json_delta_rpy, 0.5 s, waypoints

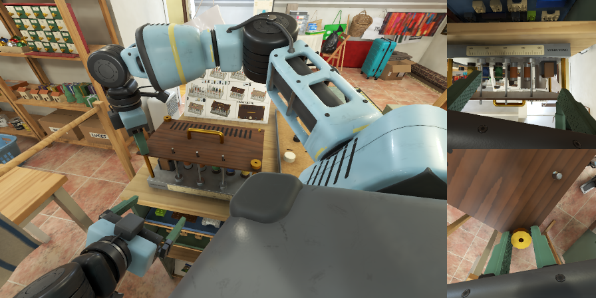R 569 -266 1006, 0 1 -100, -94 35 1, 28. L 411 -170 954, 33 -83 -45, 94 26 20, 110. Base. Head -55 40. Camera 160 -70 1327, 44 -63 -64, -82 -57 0

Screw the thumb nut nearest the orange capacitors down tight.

{"right": {"position": {"x": 0.5, "y": -0.2, "z": 0.0}, "rotation": {"roll": 0.0, "pitch": -0.1, "yaw": -12.5}, "grip": 0.21}, "base": {"forward": 0.1, "left": 0.0, "turn_left": 0.0}, "head": {"pan": 0.1, "tilt": 0.0}}
